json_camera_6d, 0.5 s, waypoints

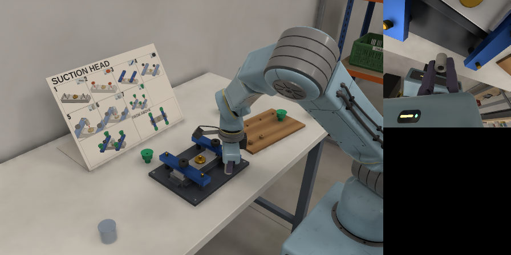R 106 100 989, 0 85 53, 5 -53 85, 21. Base. Camera 1535, 0 -85 -53
{"arm": {"position": [0.106, 0.100, 0.989], "rotation": [-0.999, -0.026, 0.045, 0.052, -0.527, 0.848], "gripper": 0.021}, "base": [0.000, 0.000, 0.000]}

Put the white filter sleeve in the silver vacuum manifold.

{"arm": {"position": [0.046, 0.047, 0.999], "rotation": [-0.663, 0.395, -0.636, -0.749, -0.349, 0.564], "gripper": 0.017}, "base": [0.000, 0.000, 0.000]}
